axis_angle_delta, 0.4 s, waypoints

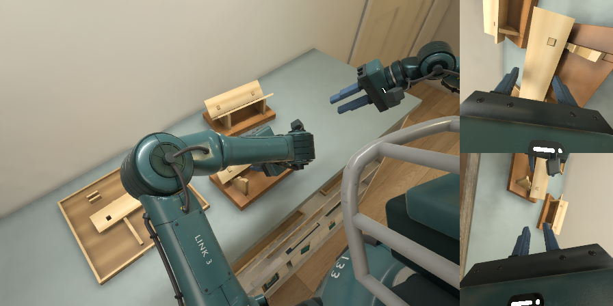R 471 -178 190, 43 61 -67, 39 55 74, 26. L 492 55 78, 67 24 -70, -66 -24 -71, 69. Base. Camera 20 260 672, 63 -20 -75, -35 -94 -3

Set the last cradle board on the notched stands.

right position: 0.0 0.0 0.0
left position: -0.4 4.1 4.2; rotation: -0.38 0.92 0.07 7.6
base: 0.0 0.0 0.0
